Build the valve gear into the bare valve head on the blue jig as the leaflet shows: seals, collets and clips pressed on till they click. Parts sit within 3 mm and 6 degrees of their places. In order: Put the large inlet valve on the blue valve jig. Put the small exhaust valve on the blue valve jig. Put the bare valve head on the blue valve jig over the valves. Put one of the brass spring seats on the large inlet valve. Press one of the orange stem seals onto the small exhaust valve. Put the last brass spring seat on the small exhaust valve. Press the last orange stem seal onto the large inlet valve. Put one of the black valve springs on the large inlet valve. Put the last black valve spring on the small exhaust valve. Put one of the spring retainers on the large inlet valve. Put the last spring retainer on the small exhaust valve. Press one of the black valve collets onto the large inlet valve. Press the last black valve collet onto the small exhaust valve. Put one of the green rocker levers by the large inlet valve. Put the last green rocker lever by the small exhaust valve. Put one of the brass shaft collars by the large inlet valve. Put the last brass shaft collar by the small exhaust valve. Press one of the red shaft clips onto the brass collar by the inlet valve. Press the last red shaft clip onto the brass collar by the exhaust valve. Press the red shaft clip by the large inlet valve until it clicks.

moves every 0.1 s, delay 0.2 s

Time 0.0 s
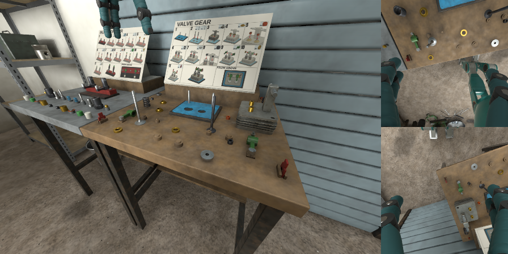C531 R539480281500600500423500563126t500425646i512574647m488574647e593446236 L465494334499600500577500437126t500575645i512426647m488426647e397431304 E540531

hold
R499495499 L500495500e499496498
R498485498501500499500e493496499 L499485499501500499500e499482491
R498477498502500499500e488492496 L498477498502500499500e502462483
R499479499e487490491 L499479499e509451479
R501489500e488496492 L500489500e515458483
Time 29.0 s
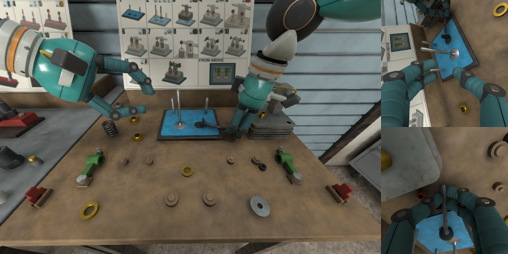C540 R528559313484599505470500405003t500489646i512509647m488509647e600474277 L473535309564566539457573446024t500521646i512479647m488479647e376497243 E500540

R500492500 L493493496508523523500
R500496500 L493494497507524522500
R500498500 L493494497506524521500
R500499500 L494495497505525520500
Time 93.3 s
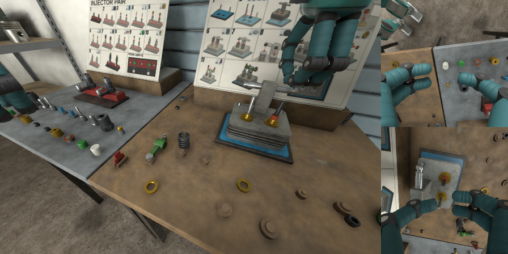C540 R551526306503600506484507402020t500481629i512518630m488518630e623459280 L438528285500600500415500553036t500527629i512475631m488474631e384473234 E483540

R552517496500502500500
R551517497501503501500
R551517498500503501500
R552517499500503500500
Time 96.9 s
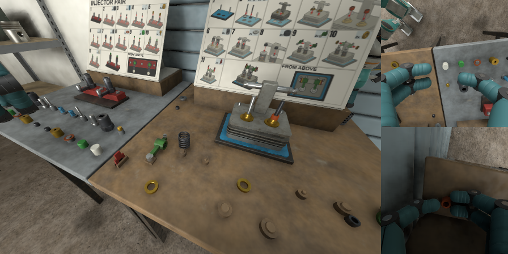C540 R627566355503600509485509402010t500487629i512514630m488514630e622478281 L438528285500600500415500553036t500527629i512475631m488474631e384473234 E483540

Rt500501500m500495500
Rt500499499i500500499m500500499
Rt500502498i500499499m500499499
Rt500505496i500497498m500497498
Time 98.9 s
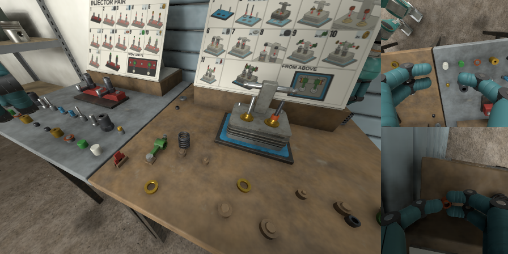C540 R626557350503600507481508402004t500489628i512511630m488510630e627469276 L438528285500600500415500553036t500527629i512475631m488474631e384473234 E483540

R494485477499506501500
R491489471499504501500
R487491465499502501500
R484493461499501500500
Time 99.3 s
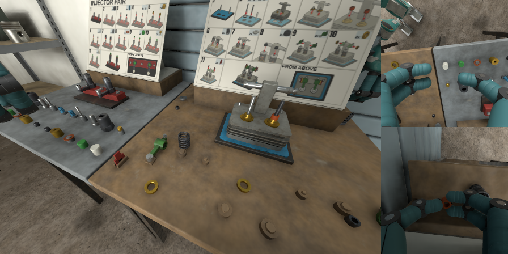C540 R624551340503600506472507404004t500489629i512511630m488510630e632460269 L438528285500600500415500553036t500527629i512475631m488474631e384473234 E483540

R483494459
R484495459
R484495461
R481495462499501501500
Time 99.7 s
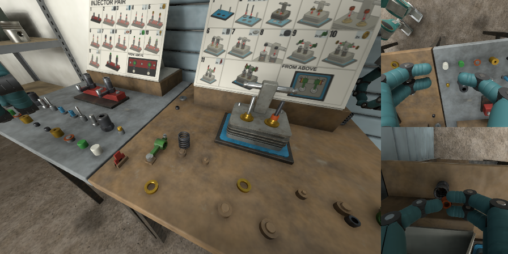C540 R616547320503600506471507404004t500489629i512511630m488510630e636450258 L438528285500600500415500553036t500527629i512475631m488474631e384473234 E483540

R476493464499503501500
R467490471499506501500
R458487481499509501500
R451485490498511501500
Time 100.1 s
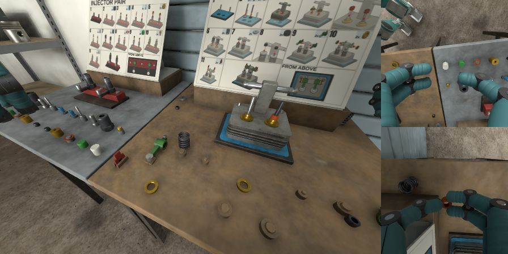C540 R606544307502600506467506406004t500489629i512511630m488510630e637443251 L438528285500600500415500553036t500527629i512475631m488474631e384473234 E483540

R448485495498512502500
R448484499498514502500
R448484501498515502500
R450485503498515502500t500504498i500494496
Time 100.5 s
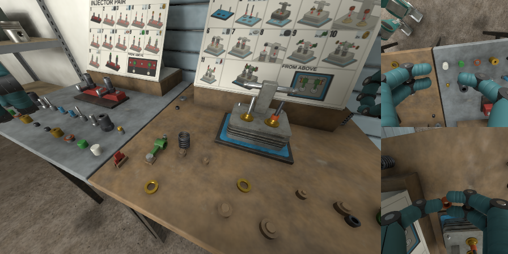C540 R584538304501600503450503413004t500489629i512511630m488510630e635448258 L438528285500600500415500553036t500527629i512475631m488474631e384473234 E483540

R452486504498515501500e484517535
R451486505498516501500
R449485506498516501500
R448486506498516502500
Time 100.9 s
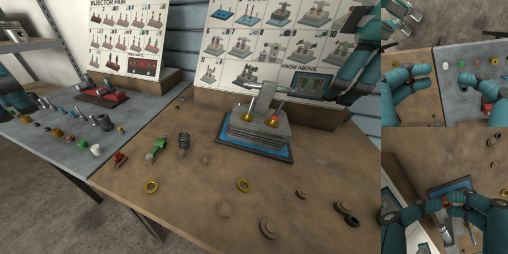C540 R563531305500600501432500427004t500489629i512511630m488510630e628456273 L438528285500600500415500553036t500527629i512475631m488474631e384473234 E483540

R448485507498515502500
R450486508498514501500
R452488508498513501500
R452489509499512501500
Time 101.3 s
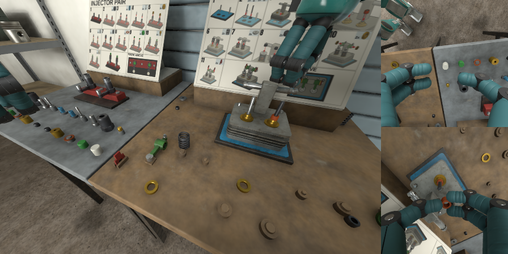C540 R540525308498600498417497444004t500489629i512511630m488510630e613463289 L438528285500600500415500553036t500527629i512475631m488474631e384473234 E483540

R454490510499510500500
R464493509499507500500
R476496506500505501500
R489498503
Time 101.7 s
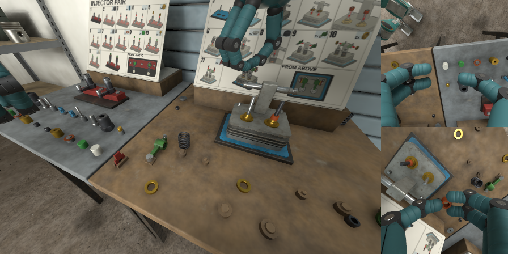C540 R521521312497600496410496458004t500489629i512511630m488510630e596465299 L438528285500600500415500553036t500527629i512475631m488474631e384473234 E483540

hold
R500500500500500500500
hold
B500500499
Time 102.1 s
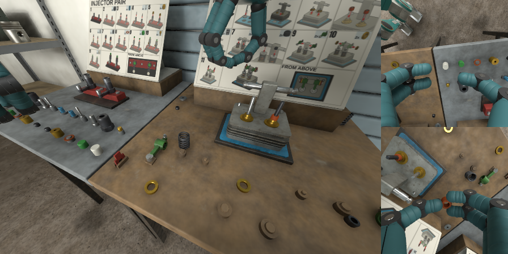C540 R518520312496600497409495460004t500489629i512511630m488510630e594465300 L438528285500600500415500553036t500527629i512475631m488474631e384473234 E483540

B500502491
B501505477
B502509461
R500500501 B503512448
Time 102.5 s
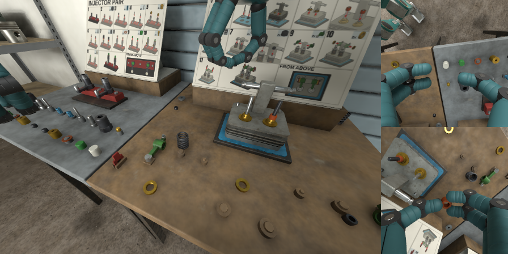C540 R518520312496600497409495460004t500489629i512511630m488510630e593465300 L438528285500600500415500553036t500527629i512475631m488474631e383473234 E483540

B503514437
R500500500 B503515431
B504515430
B504514433
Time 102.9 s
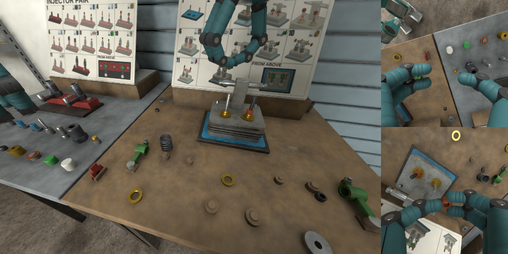C540 R518520313496600497409495460004t500489629i512511630m488510630e594465300 L438528285500600500415500553036t500527629i512475631m488474631e384473234 E483540

B503513439
B502511450
B502508464
B501504479
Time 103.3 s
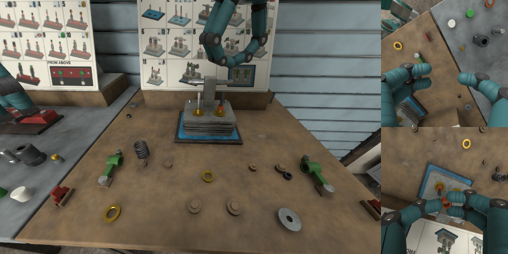C540 R518520312496600497409495460004t500489629i512511630m488510630e594465300 L438528285500600500415500553036t500527629i512475631m488474631e384473234 E483540

Rt500504499
hold
hold
hold
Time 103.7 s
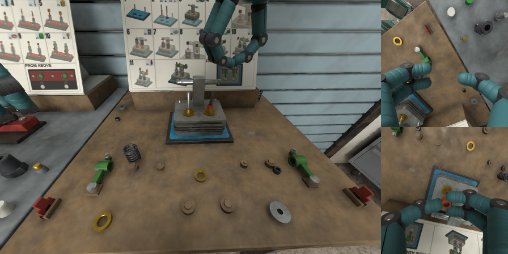C540 R518520312496600497409495460004t500489629i512510630m488510630e594465300 L438528285500600500415500553036t500527629i512475631m488474631e384473234 E483540

hold
hold
hold
R494501502 L508502502
R486503505 L517506505
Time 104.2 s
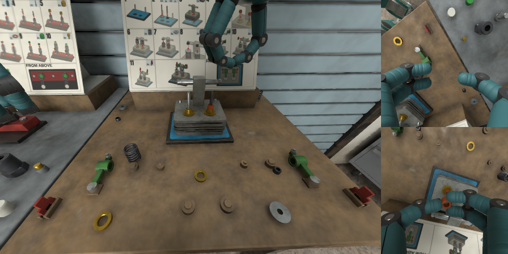C540 R518520312496600497409495460004t500489629i512510630m488510630e594465300 L438528285500600500415500553036t500527629i512475631m488474631e384473234 E483540

R474506509 L531511509
R466509512500499500500 L541516512
R464514512 L547523513
R469518511 L545530512
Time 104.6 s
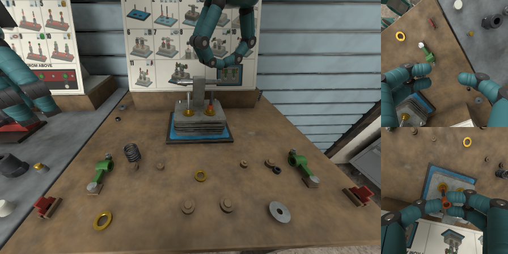C540 R510522315497600496409495459004t500489629i512510630m488510630e584468304 L447532288500600500415500553036t500527629i512475631m488474631e391478243 E483540

R481516506 L536534509
R492511503501500500500 L524535506
R497506501 L513528504
L504518501
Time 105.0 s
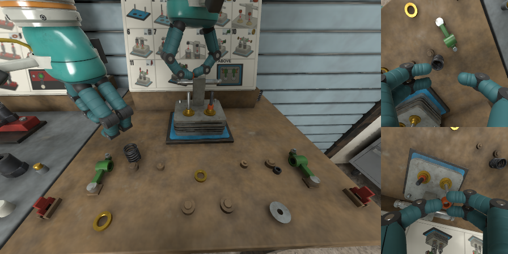C540 R499529319497600496409496459004t500489629i512510630m488510630e574472305 L464545293500600499415500553036t500527629i512475631m488474631e404487252 E483540

L501509500
hold
hold
hold
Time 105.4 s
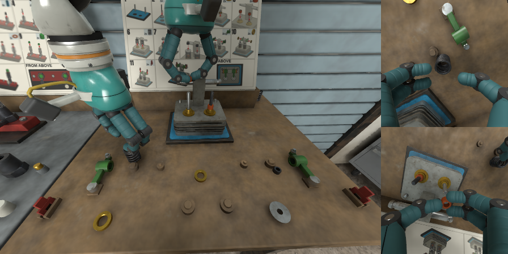C540 R499530319497600497409496459004t500489629i512510630m488510630e574472305 L467552294500600500415500553036t500527629i512475631m488474631e405489252 E483540

R500503499 L500502500
R500507499500499500500 L500505500
R500512499 L500511499
R500514499 L501516499
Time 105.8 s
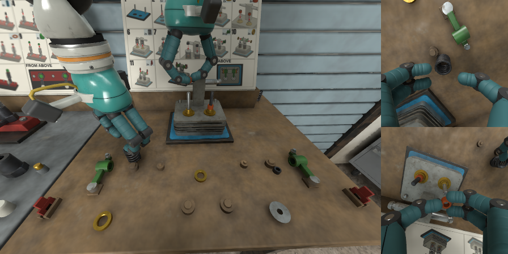C540 R499532319497600497409496458004t500489629i512510630m488510630e574473305 L467553294500600500415500553036t500527629i512475631m488474631e405490252 E483540

R500512500 L501517500
R500510500 L500514501t500495501i500504500m500505500
R500512500 L499509500t500494501i500505500
R500514500 L500505500t500495500i500505500m500505500
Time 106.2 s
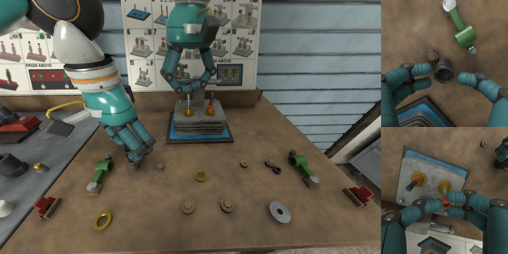C540 R499537318497600497409496458004t500489629i512510630m488510630e574476305 L467559293500600500415500553034t500526629i512475631m488475631e406493251 E483540

R500516500 Lt500497500i500505500m500505500
R500517500 Li500505500m500505500
R500515500 Lt500503500i500500499m500503500
R500511500 Lt500500499i500501499m500501499
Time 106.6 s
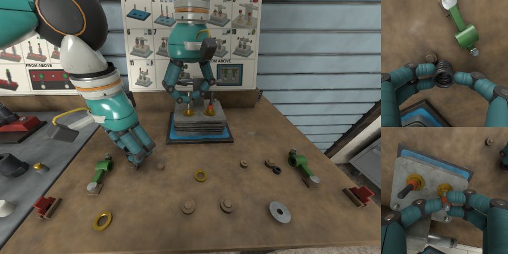C540 R499543318497600497409496458004t500489629i512510630m488510630e574479305 L467560293500600500415500553024t500522630i512481631m488480631e406494251 E483540

R500509500 Lt500496497i500503498m500503498
R500507500 Lt500494497i500504498
R500505500 L500497500t500498499i500502499m500501499
L500494500t500498499i500502499m500502499
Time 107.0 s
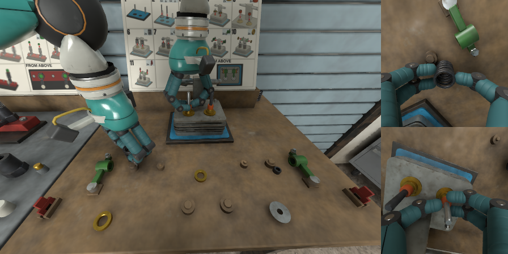C540 R499547318497600497409496458004t500489629i512510630m488510630e573482304 L467560293500600500415500553023t500522629i512481630m488481631e406494251 E483540

R501503500 L500489500i500503499
L500487500t500496499i500505499m500504499
L500488500t500495499
L500492500
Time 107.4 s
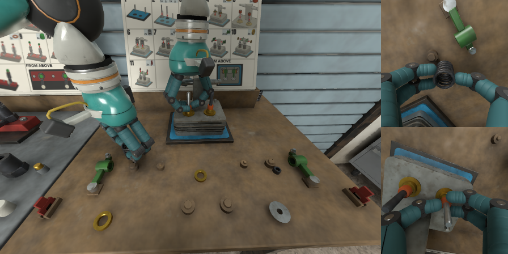C540 R499548318497600497409496458004t500488629i512510630m488510630e574482304 L467557293500600500415500553023t500522629i512482630m488482631e405492251 E483540

L500495501t500495498i500505498m500505498
hold
Lt500495498
hold
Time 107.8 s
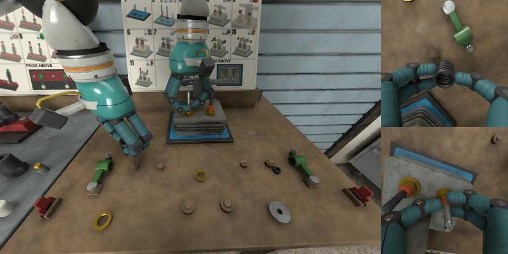C540 R499548318497600497409496458004t500488629i512510630m488510629e574482304 L467554293500600500415500553022t500521629i512482631m488482631e405491252 E483540

Rt500503499i500495497m500496498
R501501500t500501499i500498499m500499499 Li500506497
R501500500t500499500i500501500m500501500
R501500500499500500500t500498500i500502500m500502500 Lt500494498m500506497
R500499500t500496500i500504500m500504500
R500494500t500495500i500504500m500504500
R500486500i500504500m500504500e501489502
R502475500
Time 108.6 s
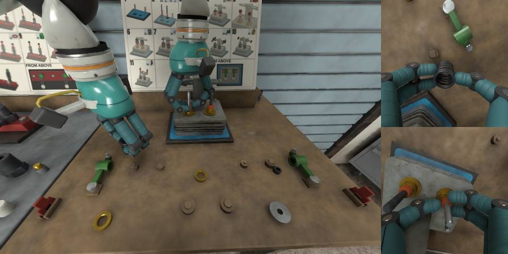C540 R499547318497600496409495458011t500485629i512513630m488513630e574481304 L467554293500600500415500553022t500521629i512482631m488482631e405491252 E483540

R504467501500498500500t500497500i500503500m500504500 L500499500
R513467503500495500500t500491502i500509501m500510501 L502492502
R524474505500492500500t500491501i500509501 L507484505500501500500
R538485509501488500500 L516472511499503500500
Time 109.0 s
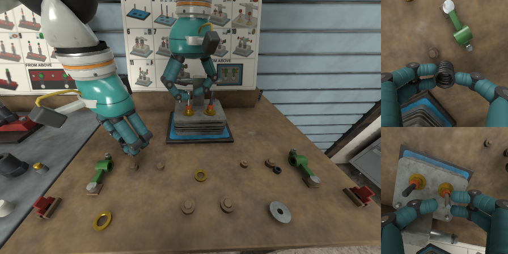C540 R500536319496600496410495456019t500481629i512517630m488517630e577474305 L467553294500600500415500553022t500521629i512482631m488482631e405490252 E483540

R547494512501485500500t500498499 L524463518498504500500
R551500513501483499500 L531462523498504500500
R550503512501482499500m500501500e537492485 L534466525498504500500
R547505512501481499500 L535469526499504500500
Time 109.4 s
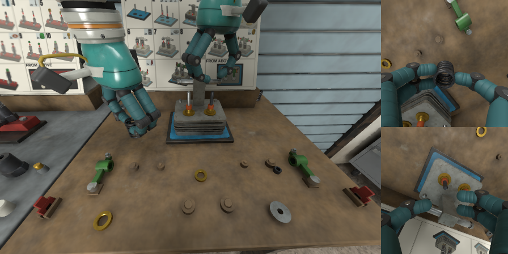C540 R520530324498600497422496437034t500474629i512525631m488525631e592470301 L476539301500600498418501557022t500521629i512482631m488482631e415483260 E483540

R545506513501481500500 L536472527499504499500
R544508513500481500500 L537480528499504499500
R543508514501481500500 L534487526499504500500
R543508514501482499500 L524495518
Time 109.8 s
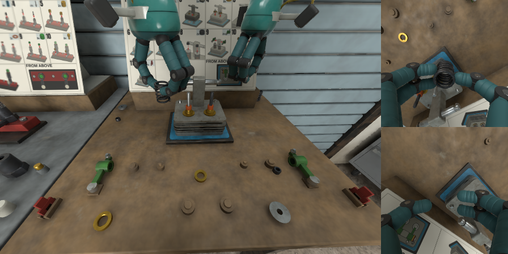C540 R538532329498600498440497420034t500474629i512525631m488525631e606469294 L490528311501600496421503561022t500521629i512482631m488482631e434475268 E483540

R542508515501483499500 L512502509
R542509517501482500500
R544511520501482499500 L500501501
R542513525501484499500e507499494
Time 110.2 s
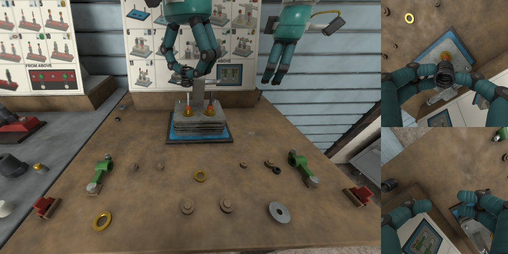C540 R556536336500600499464499407035t500474629i512525631m488525631e615468288 L499526318500600495423503564022t500521629i512482631m488482631e444473269 E483540

R537514530501486500500
R525513537501490500500
R513513542501494500500 Li500507496
R502512543
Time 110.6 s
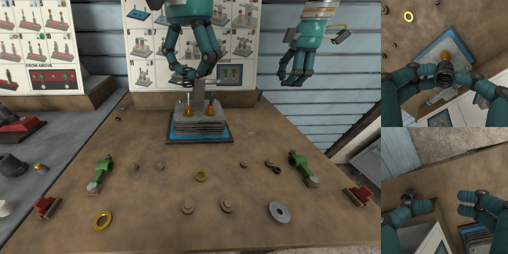C540 R574542348500600499486499401035t500474629i512525631m488525631e614470288 L499526318500600496423503564022t500521629i512482631m488482631e444473269 E483540

R496511540
R491510528
R487508517
R484508509
